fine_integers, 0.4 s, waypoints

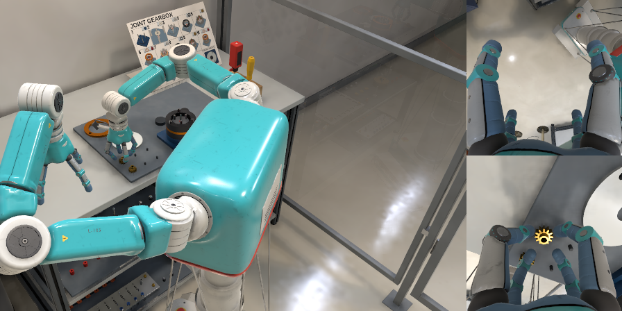R 445 -172 896, 0 0 -100, -66 -75 0, 38, tips 0 -26 123, 25 0 123, 0 25 123, -26 0 123. L 322 270 1205, 0 0 -100, 0 -100 0, 126, tips 0 73 123, 73 0 123, 0 -73 123, -73 0 123. Base. Camera -266 888 1947, 21 -74 -64, -94 -33 6
44475,-17190,89576,29340,-11149,16,3795,0,-2609,12299,2550,0,12287,0,2527,12291,-2558,0,12281,32161,26971,120471,31410,14,-25,12610,0,7273,12311,7281,0,12308,0,-7280,12308,-7279,0,12309,0,0,0

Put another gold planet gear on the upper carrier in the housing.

44475,-17190,87976,29385,-11098,50,3800,0,-2620,12286,2586,0,12297,0,2563,12301,-2527,0,12285,32142,26965,120563,31411,13,-12,12610,0,7273,12311,7281,0,12308,0,-7280,12308,-7280,0,12308,4,5,-9
